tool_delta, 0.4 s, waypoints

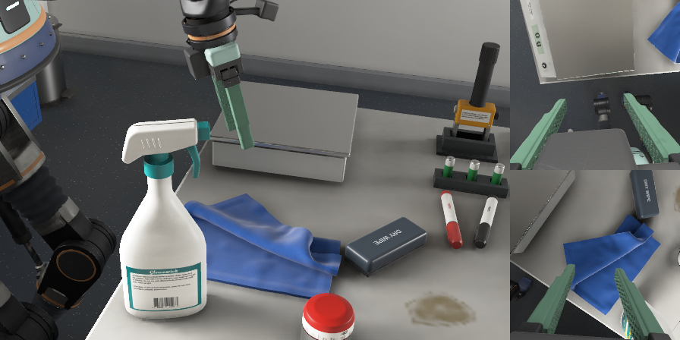R -8 445 802, 25 97 0, 33 -9 -94, 55. L -32 343 1070, 0 100 0, -23 0 -97, 80. Camera 611, 2 54 84, 100 -3 0

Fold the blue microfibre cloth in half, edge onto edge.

R502458615514475469476
